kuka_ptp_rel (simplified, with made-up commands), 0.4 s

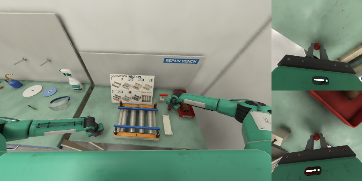R joints 58 47 -96 83 -110 59 -88, 564 -331 890, 1 1 -100, -76 -65 -1, 21. L joints 49 60 -103 116 44 -59 98, 350 291 891, 1 -1 -100, 44 -90 1, 21. Torso joints 887. Base. Camera 134 0 1674, 65 -1 -76, -1 -100 0

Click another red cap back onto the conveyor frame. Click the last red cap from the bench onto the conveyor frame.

R: PTP_REL {A1 0.93, A2 4.25, A3 0.51, A4 14.85, A5 -4.71, A6 5.47, A7 19.18}
R: GRIP(0.0)
L: PTP_REL {A1 4.69, A2 -2.59, A3 1.90, A4 9.98, A5 2.79, A6 -10.87, A7 6.76}
L: GRIP(0.0)
